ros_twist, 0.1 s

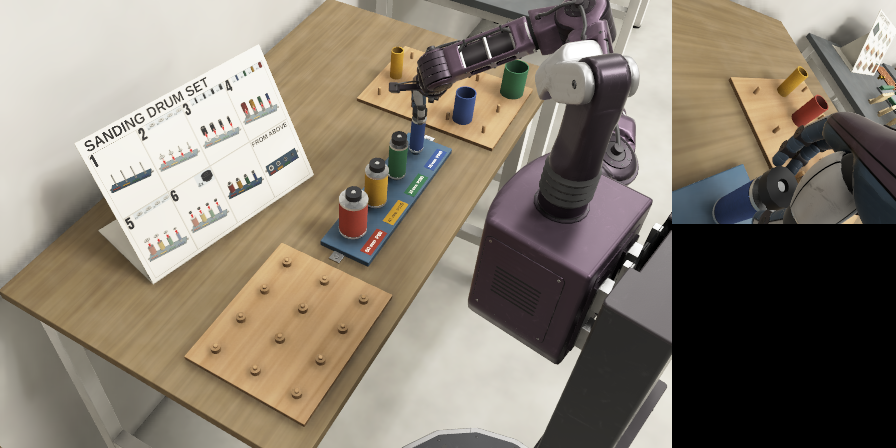R 506 -357 120, -1 0 -100, 66 -76 -1, 38, tips 13 14 105, 20 65 105, 5 65 105, -8 34 54, -18 32 49. Base. Camera -155 659 1107, 44 -50 -74, -75 -66 0

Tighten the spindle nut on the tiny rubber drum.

twist: {linear: {x: 0.001, y: -0.004, z: 0.004}, angular: {x: -0.02, y: -0.02, z: 1.89}}
gripper: {position: 0.038}
thumb: {thumb_x: 0.000, thumb_y: 0.000, thumb_z: 0.000}
index: {index_x: 0.000, index_y: 0.000, index_z: 0.000}
middle: {middle_x: 0.000, middle_y: 0.000, middle_z: 0.000}
ring: {ring_x: 0.000, ring_y: 0.000, ring_z: 0.000}
little: {little_x: 0.000, little_y: 0.000, little_z: 0.000}
cmd_vel: {linear: {x: 0.000, y: 0.000}, angular: {z: 0.00}}
